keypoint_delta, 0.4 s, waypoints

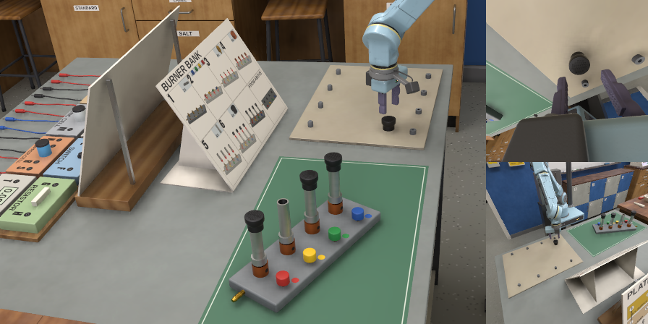R 265 783 1485, 0 100 0, 67 0 74, 47. Base. Camera 860, -6 52 85, 99 11 0

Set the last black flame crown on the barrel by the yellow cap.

R501545500500500501500500501
